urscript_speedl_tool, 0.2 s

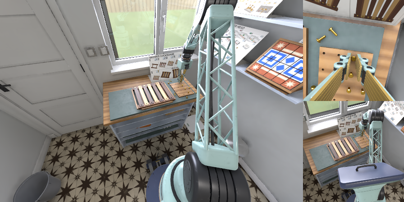R 324 681 940, 0 100 0, 95 0 31, 14. Camera 748, 0 74 68, 100 0 0

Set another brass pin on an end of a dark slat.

speedl(in_tool([0.006, -0.029, -0.112, 0.00, 0.00, 0.00]), a=5)
rq_move(255)
